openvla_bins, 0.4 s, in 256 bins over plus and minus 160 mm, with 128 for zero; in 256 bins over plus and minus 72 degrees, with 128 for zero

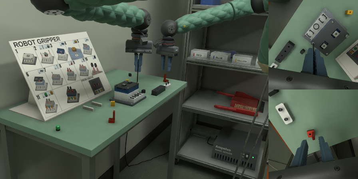R 169 -113 1467, -4 95 31, -76 -23 60, 26. L 16 -90 1190, -4 95 32, -100 -5 2, 3. Base. Camera 1224, 4 -95 -32

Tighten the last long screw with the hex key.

128 128 128 128 128 128 61 128 125 126 131 53 102 0 128 128 128
